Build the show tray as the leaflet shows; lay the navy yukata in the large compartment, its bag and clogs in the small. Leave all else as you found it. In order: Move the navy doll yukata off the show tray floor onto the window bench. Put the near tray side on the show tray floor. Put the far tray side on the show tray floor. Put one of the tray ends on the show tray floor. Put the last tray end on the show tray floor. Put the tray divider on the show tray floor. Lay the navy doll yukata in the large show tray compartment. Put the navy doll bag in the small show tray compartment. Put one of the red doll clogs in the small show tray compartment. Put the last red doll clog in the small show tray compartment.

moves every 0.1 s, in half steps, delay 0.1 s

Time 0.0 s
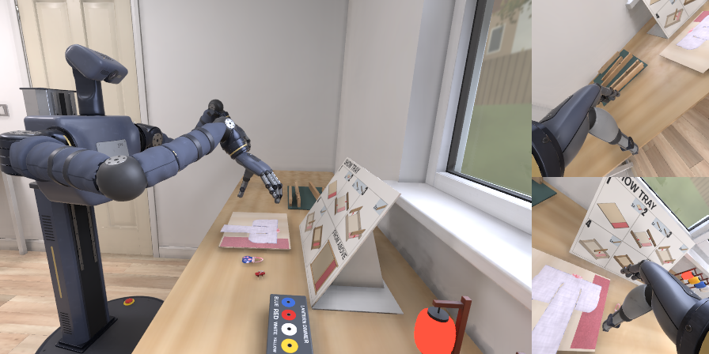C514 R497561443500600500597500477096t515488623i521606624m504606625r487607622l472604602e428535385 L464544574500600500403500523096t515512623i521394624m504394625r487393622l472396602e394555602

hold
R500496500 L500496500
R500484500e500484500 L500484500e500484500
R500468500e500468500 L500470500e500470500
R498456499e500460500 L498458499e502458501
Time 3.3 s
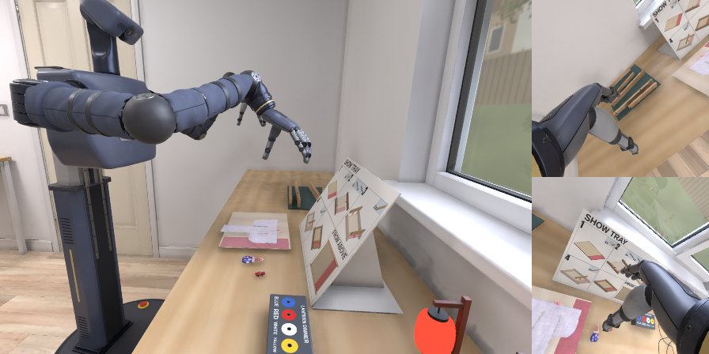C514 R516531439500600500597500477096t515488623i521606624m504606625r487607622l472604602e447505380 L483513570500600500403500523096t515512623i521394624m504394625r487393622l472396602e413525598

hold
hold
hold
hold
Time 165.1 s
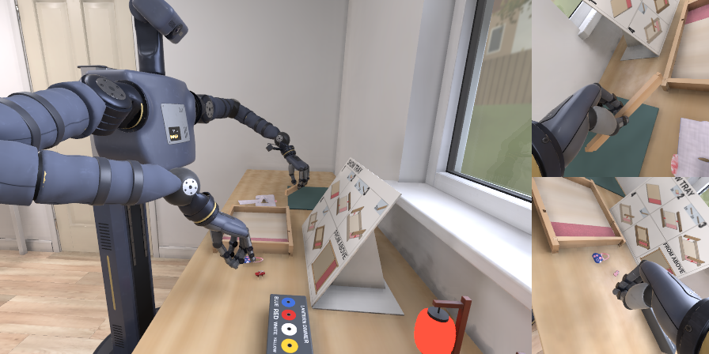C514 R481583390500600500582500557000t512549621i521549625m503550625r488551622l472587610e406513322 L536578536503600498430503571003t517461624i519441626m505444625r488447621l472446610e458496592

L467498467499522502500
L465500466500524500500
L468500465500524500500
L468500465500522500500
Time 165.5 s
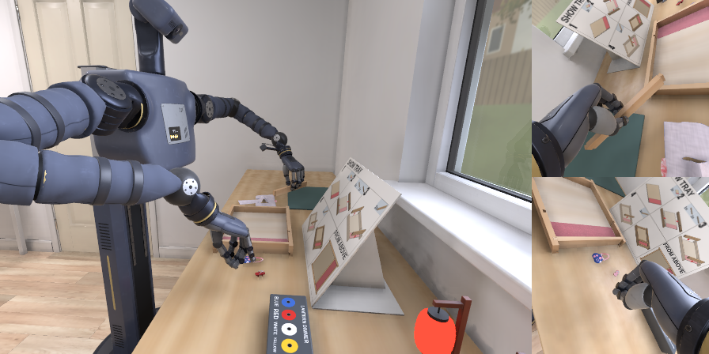C514 R481583390500600500582500557000t512549621i521549625m503550625r488551622l472587610e406513322 L528578528502600497446504584004t517461624i520441626m505444625r488446621l472446610e458495592

L466500464500522500500t495469484
L464500466499524502500
L465498466499524502500
L467496467500522500500
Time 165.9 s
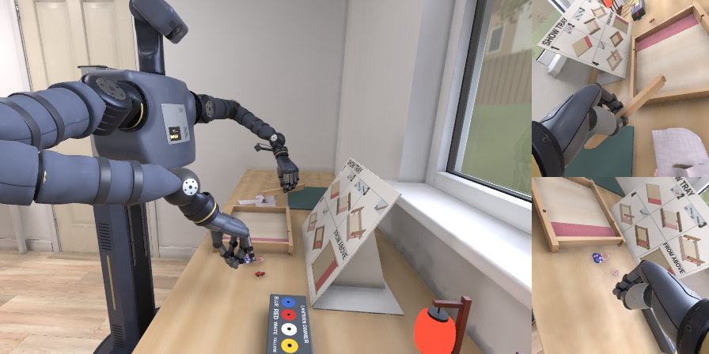C514 R481583390500600500582500557000t512549621i521549625m503550625r488551622l472587610e406513322 L520578520502600497461503592004t516461624i520442626m505444625r488446621l472446610e458498592

L467498467500522500500
L468500465500522500500
L469500463500522500500
L468500459500522500500
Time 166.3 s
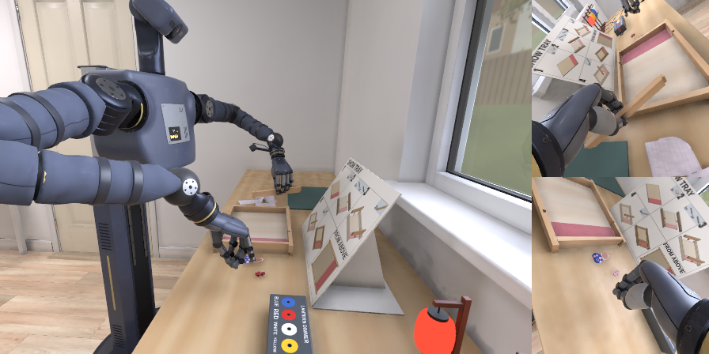C514 R481583390500600500582500557000t512549621i521549625m503550625r488551622l472587610e406513322 L513578513501600497477503597004t516461624i520442626m505444625r488446621l472446610e458503592

L470500453499520502500
L472502447499518502500t494469484
L476502442500516500500
L476500436500514500500
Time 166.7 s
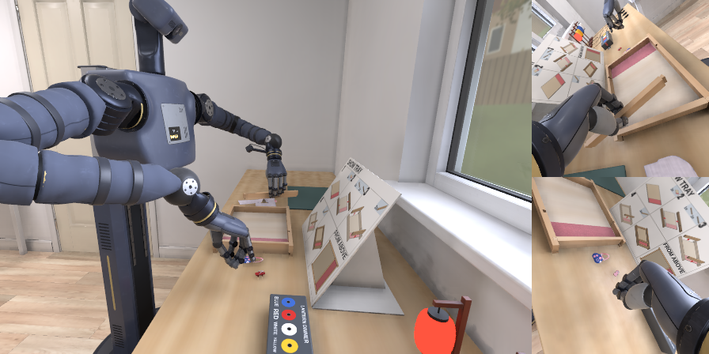C514 R481583390500600500582500557000t512549621i521549625m503550625r488551622l472587610e406513322 L507578502500600497492503600004t515462624i520442625m505444625r488445621l472446610e459515590

L478502432500512500500
L479504429498510499500
L481504429498510499500
L483502430500510500500
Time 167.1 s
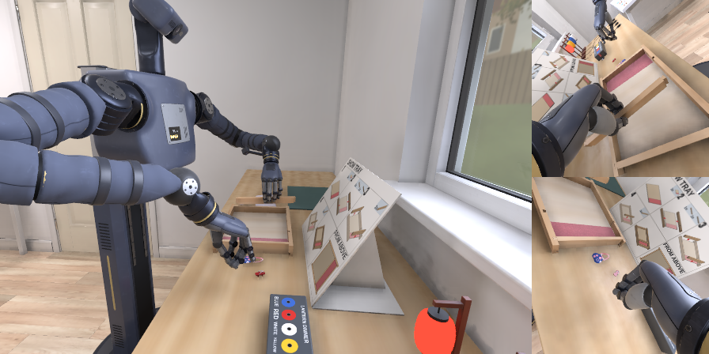C514 R481583390500600500582500557000t512549621i521549625m503550625r488551622l472587610e406513322 L502579487500600496501504600004t515462624i520442625m505444625r488445621l472446610e464532582

L485502431500510500500
L485504431500510500500
L485504431500510500500
L484504433500508500500
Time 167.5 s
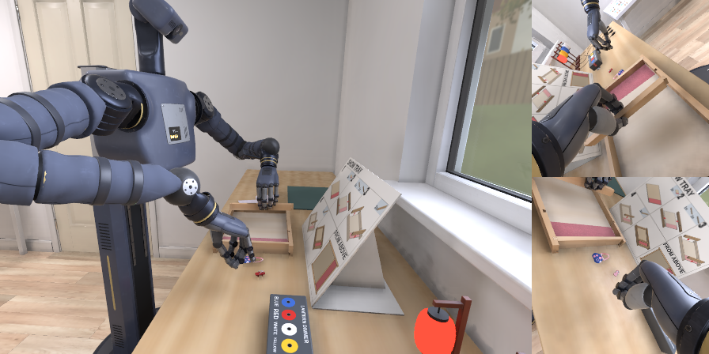C514 R481583390500600500582500557000t512549621i521549625m503550625r488551622l472587610e406513322 L499580472500600497509503600004t515462624i520442625m505444625r488445621l472446610e472545570

L484504433500508500500
L484508433498508499500
L489520443498506499500
L494530457500504500500
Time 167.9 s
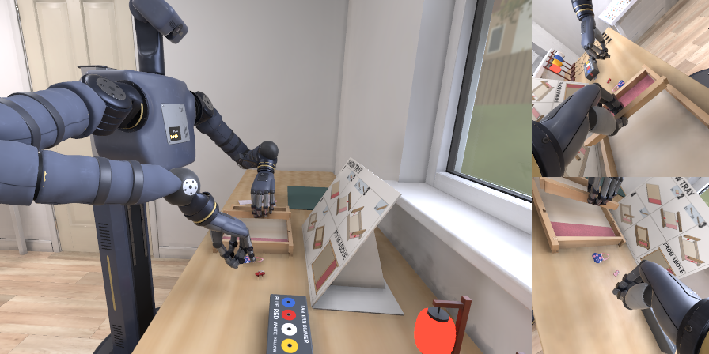C514 R481584390500600500582500557000t512549621i521549625m503550625r488551622l472587610e406513322 L495582457500600496515504599004t515462624i520442625m505444625r488445621l472446610e478553556

L497528473
L499520485
L498510493
hold
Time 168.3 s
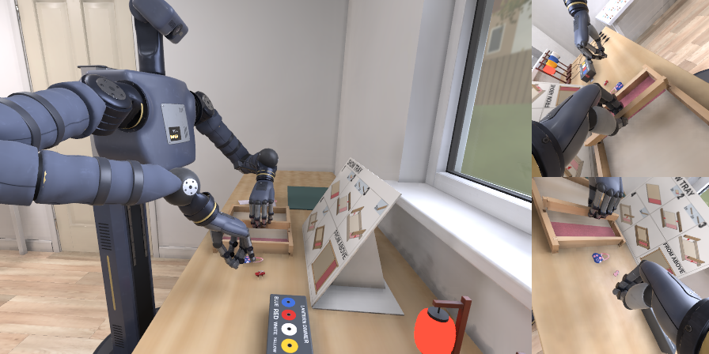C514 R481583390500600500582500557000t512549621i521549625m503550625r488551622l472587610e406513322 L495587451499600497516503599004t515462624i520442625m505444625r488445621l472446610e479557550

hold
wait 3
Lt496469484i500520491l500501499
hold
hold
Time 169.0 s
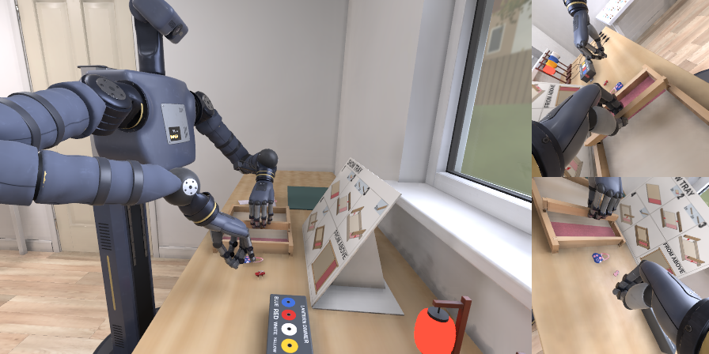C514 R481584390500600500582500557000t512549621i521549625m503550625r488551622l472587610e406513322 L494587451500600497516503599004t515462624i519442625m505444625r488445621l472446609e479558550

L500500500498502499500i501522490m500510495
L499502502496502501500
L497506501i500520490
L498506499t498467484i498516493m500509496l500501500
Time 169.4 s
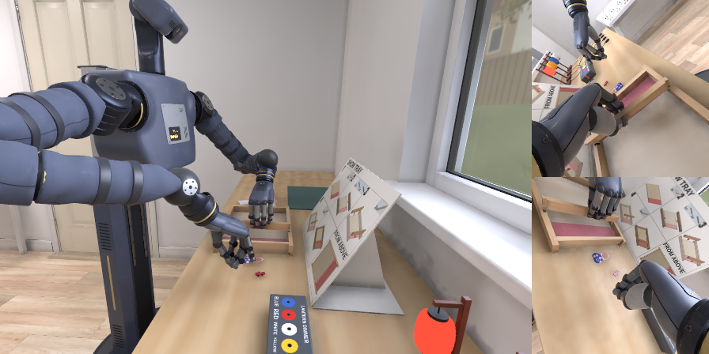C514 R481584390500600500582500557000t512549621i521549625m503550625r488551622l472587610e406513322 L494587451499600495517505598004t514463624i522443625m504444625r488445621l472447609e478557550

L500506500i496510496m500508496
L500504500t501464483i494505498m500507497l501502499
Li497513495r501507497l502502499
Lt502467484i497517493m501508496l502501500
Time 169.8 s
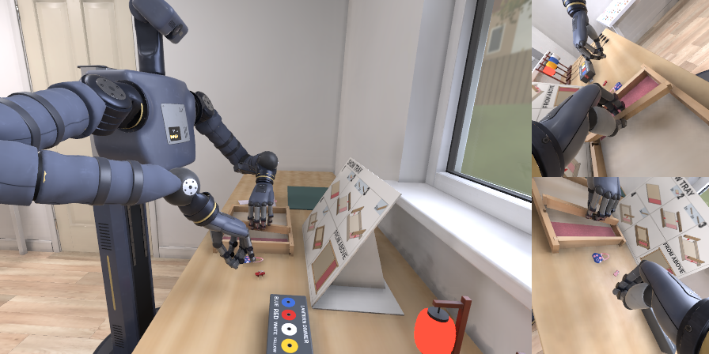C514 R481584390500600500582500557000t512549621i521549625m503550625r488551622l472587610e406513322 L494589451499600495517505598005t511463624i523442625m504444625r487444621l471447609e477558551

L500500500i498520492m501509495
hold
Lt503467484i497518492
Lt503466484i495514494l500501500
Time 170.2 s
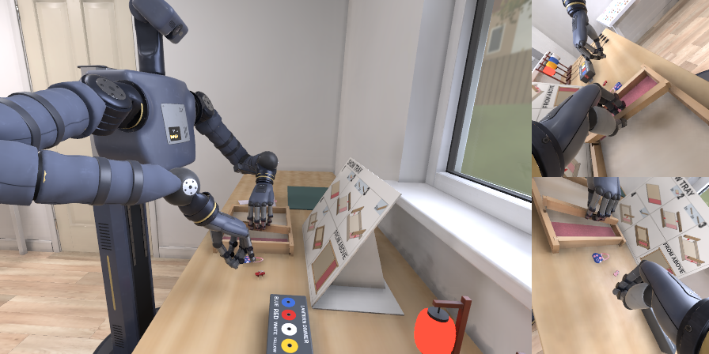C514 R481583390500600500582500557000t512549621i521549625m503550625r488551622l472587610e406513322 L494589451499600495517505598005t512464624i526444625m504444625r488444621l472447609e477558551

hold
Lt504466484i497517492
hold
hold
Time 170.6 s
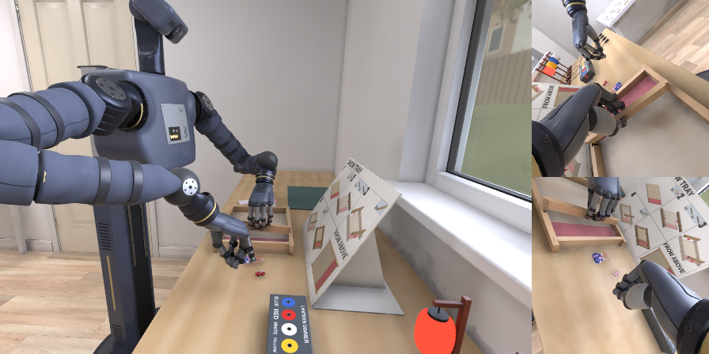C514 R481583390500600500582500557000t512549621i521549625m503550625r488551622l472587610e406513322 L494589451499600495517505598005t512463624i523443626m504444625r487444621l472447609e477558551

L498500499500498500500t505466484i499519492l500499500
L498500499501494498500
L498500499501492498500
L498500499501490498500t505466483i495515493m501508496l500501500
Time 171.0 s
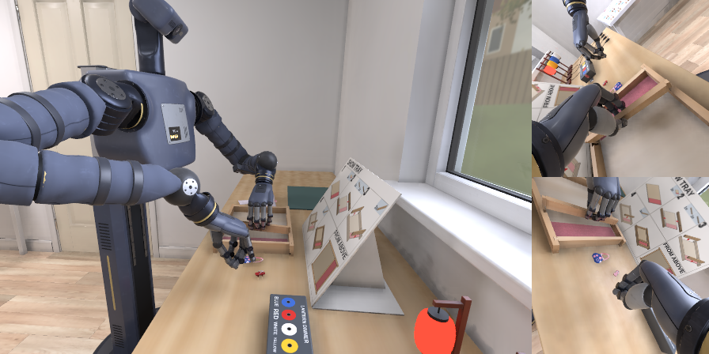C514 R481584390500600500582500557000t512549621i521549625m503550625r488551622l472587610e406513322 L494589451500600495515505599005t513464624i525443625m504444625r488444621l472447609e477558551

L498500499499490497500
L499500497499492497500
L501502498501492498500t506466484i497519492l500499500
L500502500
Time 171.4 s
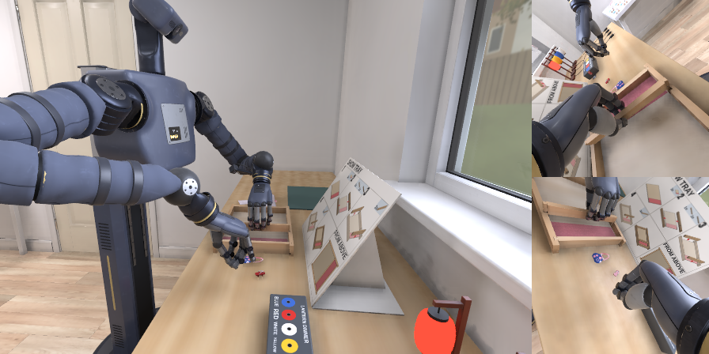C514 R481583390500600500582500557000t512549621i521549625m503550625r488551622l472587610e406513322 L494589451502600495509505599005t513463624i523441626m504444625r488445621l472448609e475559551

hold
Ll501501500
hold
hold
Ll500494500
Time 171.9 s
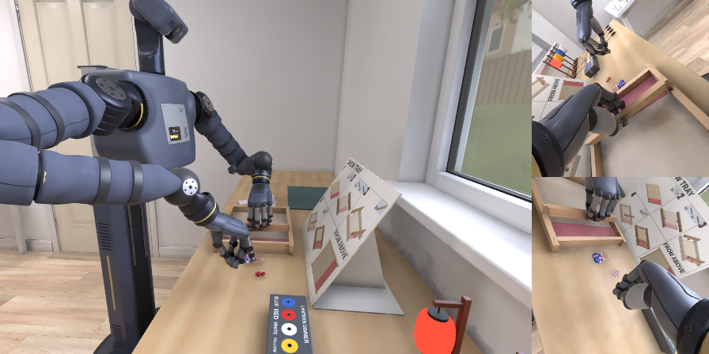C514 R481583390500600500582500557000t512549621i521549625m503550625r488551622l472587610e406513322 L494589451503600495506505600005t514463624i525442626m504444625r488445621l473447609e475559551

hold
Ll500493500
Ll500491501
Ll500490501
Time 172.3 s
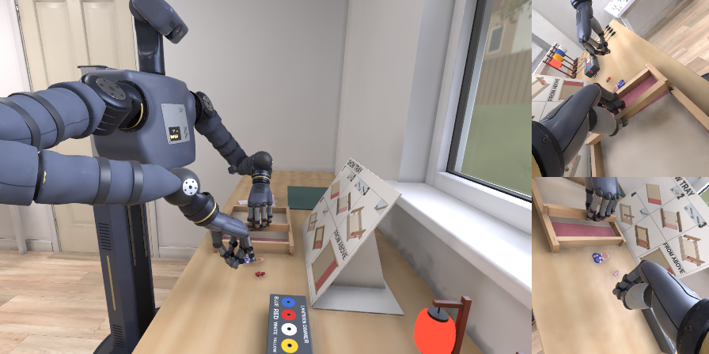C514 R481583390500600500582500557000t512549621i521549625m503550625r488551622l472587610e406513322 L494589451503600495506505600005t514463624i525442626m504444625r488445621l473441609e475559551

Ll501490500
Ll500491499
hold
hold
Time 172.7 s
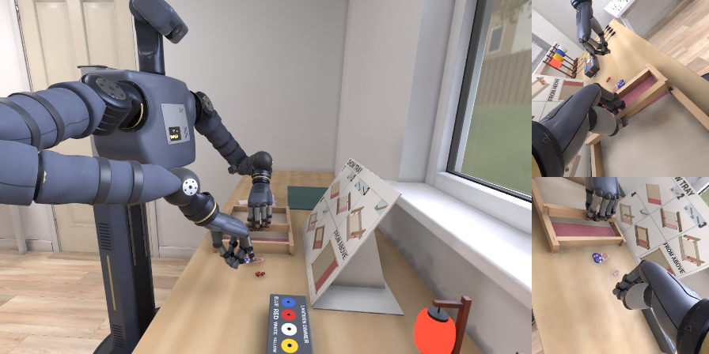C514 R481583390500600500582500557000t512549621i521549625m503550625r488551622l472587610e406513322 L494589451503600495506505600005t514463624i525442626m504444625r488445621l473428609e475559551

L500500500500502500500
L502500501501506498500
L501500503501508498500
L501500503503508499500
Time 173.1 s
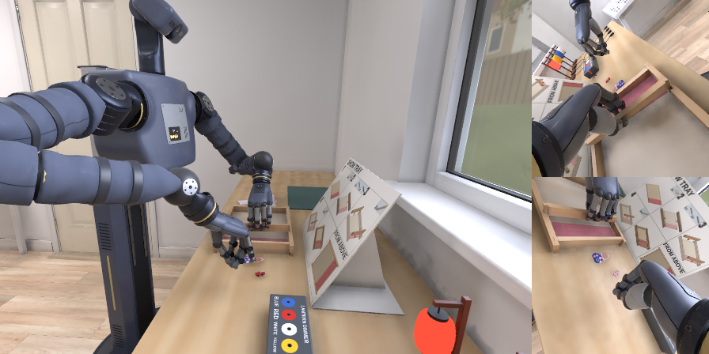C514 R481583390500600500582500557000t512549621i521549625m503550625r488551622l472587610e406513322 L494589451503600495509504599005t514463625i525442626m504444625r488445621l473426609e475559551

L501500503502506501500
L500500500500504500500
hold
L500502500
hold
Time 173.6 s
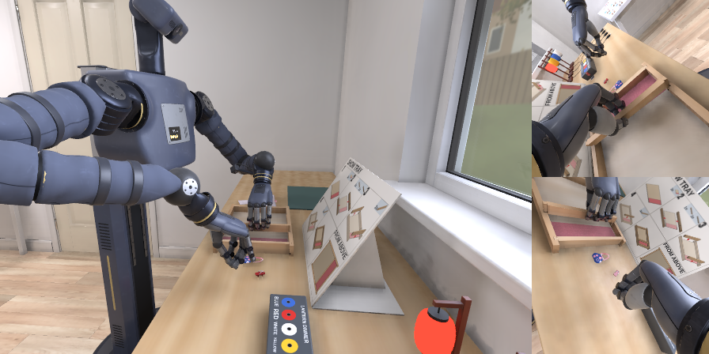C514 R481584390500600500582500557000t512549621i521549625m503550625r488551622l472587610e406513322 L494589451503600496513504599005t514463625i525442626m504444625r488445621l473426609e476558551

hold
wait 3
L500498500
L502496501501502498500
L502498501501504498500
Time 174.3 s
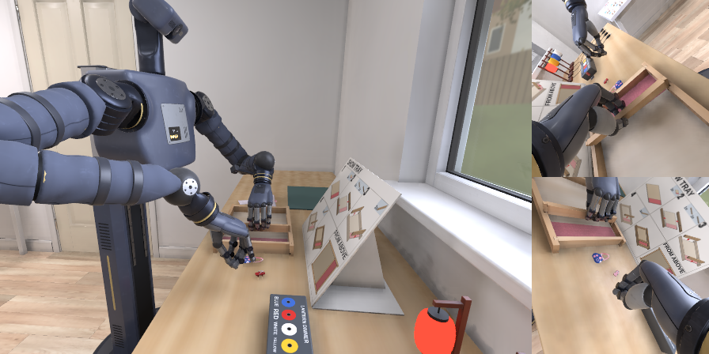C514 R481584390500600500582500557000t512549621i521549625m503550625r488551622l472587610e406513322 L494589451503600496513504599005t515463625i525442626m504444625r488445621l473426609e476558551

L500500500501504498500
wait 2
L500500500
L500502500
hold
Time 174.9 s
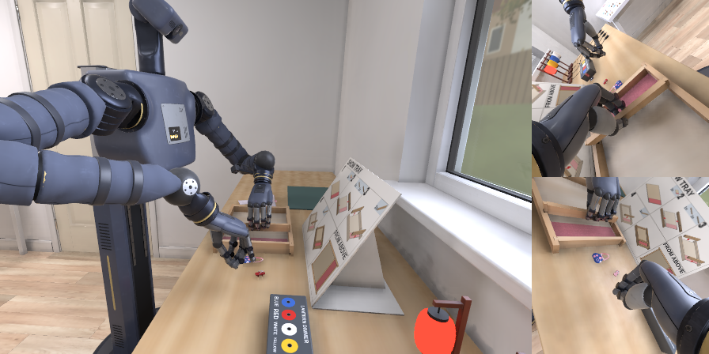C514 R481583390500600500582500557000t512549621i521549625m503550625r488551622l472587610e406513322 L494589451504600496515503599005t514463625i525442626m504444625r488445621l473426609e477558550

hold
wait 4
L498498499
L497498501
L497500501
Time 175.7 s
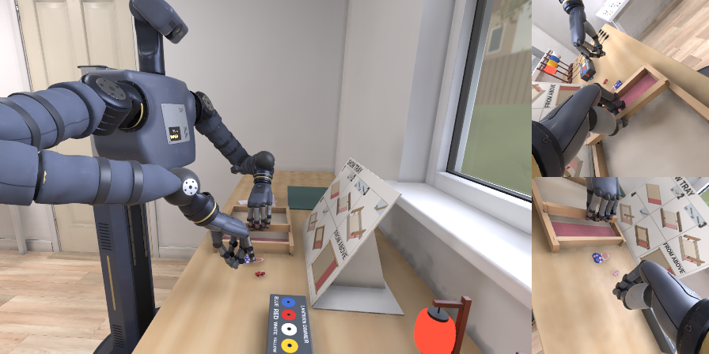C514 R481584390500600500582500557000t512549621i521549625m503550625r488551622l472587610e406513322 L494589451504600496515503599005t514463625i525442626m504444625r488445621l473426609e477558550

hold
L500502500497500501500
L500504500
L499504502
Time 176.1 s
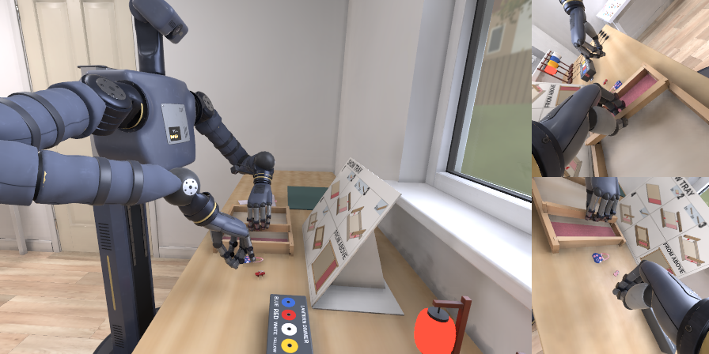C514 R481584390500600500582500557000t512549621i521549625m503550625r488551622l472587610e406513322 L494589451504600495515504599005t514463625i525442626m504444625r488445621l473426609e477558551

L499504502
hold
L500502500
hold
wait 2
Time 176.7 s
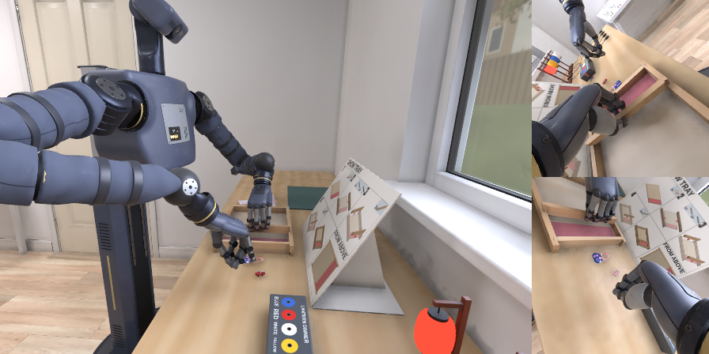C514 R481584390500600500582500557000t512549621i521549625m503550625r488551622l472587610e406513322 L494590451503600495515504599005t514463625i525442626m504444625r488445621l473426609e476558551

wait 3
L500502500
hold
L499500497
hold
L500500500
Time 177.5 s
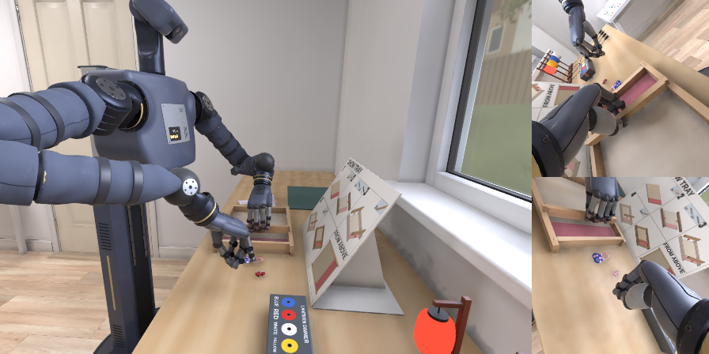C514 R481584390500600500582500557000t512549621i521549625m503550625r488551622l472587610e406513322 L494590451503600495515504599005t514463625i525442626m504445625r488445621l473426609e476558551

hold
L500500500
L501500498
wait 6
L500500500499500502500
L500502500
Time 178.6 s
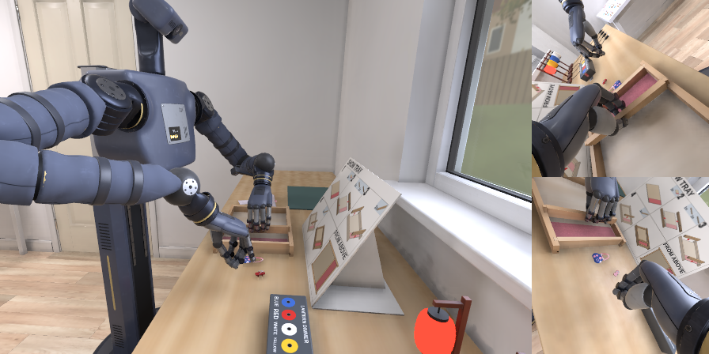C514 R481583390500600500582500557000t512549621i521549625m503550625r488551622l472587610e406513322 L494590451504600495515504599005t515464625i525442626m504445625r488445621l473426609e476559551

L500504500501500503500
L500504500501500504500
hold
hold
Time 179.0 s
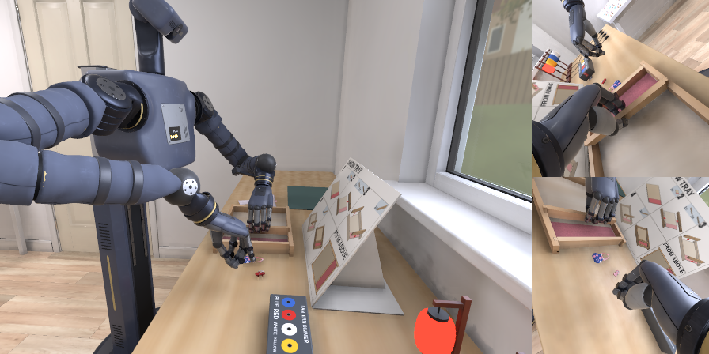C514 R481584390500600500582500557000t512549621i521549625m503550625r488551622l472587610e406513322 L494591451501600495515504599005t514464625i525442626m504445624r488445621l473426609e476559550

hold
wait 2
L500504500
L500506500
L500508500
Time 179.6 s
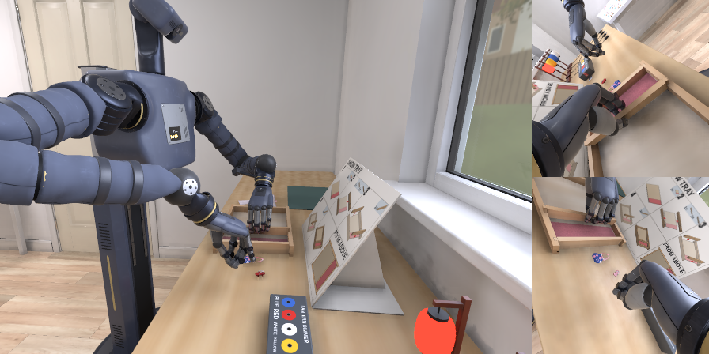C514 R481583390500600500582500557000t512549621i521549625m503550625r488551622l472587610e406513322 L494592451501600495515505599005t514463625i525442626m504445624r488445621l473426609e476559551

L500510500
L500510500
L500508500
L500506500
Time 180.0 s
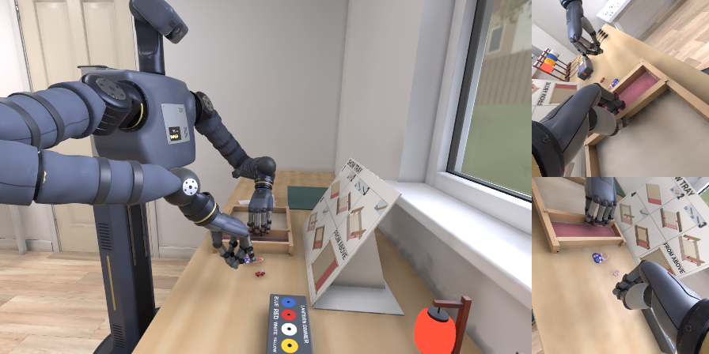C514 R481583390500600500582500557000t512549621i521549625m503550625r488551622l472587610e406513322 L494594451501600495515505599005t514464625i525442626m504445624r488445621l473426609e476559551

L500506500
L498506499
L498506499
L498508499
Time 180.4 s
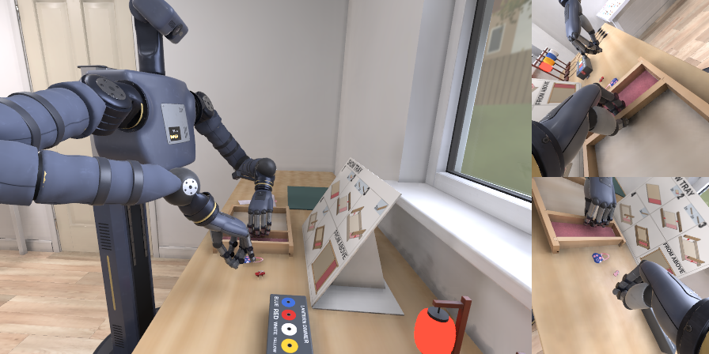C514 R481583390500600500582500557000t512549621i521549625m503550625r488551622l472587610e406513322 L494595451501600495515505599005t514464625i525442626m504445624r488445621l473426609e475559551

L498510499
L498512499
L500514500
L500514500501500503500
